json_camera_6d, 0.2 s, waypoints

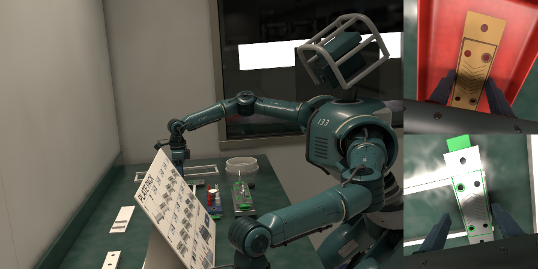R -85 174 1773, 8 97 22, 0 -22 98, 70. L 103 387 833, 8 97 21, 8 -22 97, 51. Base. Camera 1365, -8 -97 -21
{"right": {"position": [-0.085, 0.174, 1.773], "rotation": [-0.997, 0.074, 0.015, -0.002, -0.216, 0.976], "gripper": 0.070}, "left": {"position": [0.103, 0.387, 0.833], "rotation": [-0.993, 0.063, 0.096, 0.080, -0.221, 0.972], "gripper": 0.051}, "base": [0.000, 0.000, 0.000]}

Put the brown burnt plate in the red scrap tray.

{"right": {"position": [-0.085, 0.174, 1.773], "rotation": [-0.997, 0.074, 0.015, -0.002, -0.216, 0.976], "gripper": 0.070}, "left": {"position": [0.103, 0.389, 0.834], "rotation": [-0.993, 0.063, 0.097, 0.081, -0.222, 0.972], "gripper": 0.041}, "base": [0.000, 0.000, 0.000]}
